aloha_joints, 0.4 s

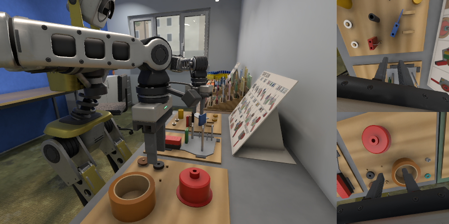R joints 95 61 -99 111 -89 85 -131, 410 -268 123, 0 0 -100, 1 -100 0, 44. L joints 77 41 -81 102 -100 92 -47, 443 159 94, 0 -1 -100, 96 -29 0, 25. Torso joints 380. Base. Camera 542 -583 323, -29 91 -30, 95 30 -2
[1.336, 0.707, -1.409, 1.776, -1.738, 1.610, -0.816, 0.23, 1.661, 1.071, -1.727, 1.946, -1.560, 1.484, -2.281, 0.40, 0.380, 0.000, 0.000, 0.000]

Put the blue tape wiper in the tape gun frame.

[1.318, 0.872, -1.404, 1.735, -1.732, 1.567, -1.179, 0.23, 1.661, 1.071, -1.727, 1.945, -1.560, 1.484, -2.281, 0.40, 0.380, 0.000, 0.000, 0.000]
